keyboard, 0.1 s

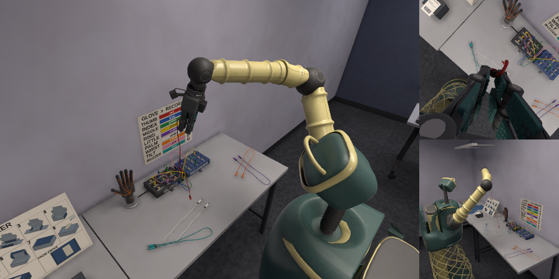R -77 495 784, -24 97 6, 29 1 96, 11. Base. Camera 1152, 2 58 82, 100 -3 0

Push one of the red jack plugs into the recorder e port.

> d9 f5 w19 e3 x10
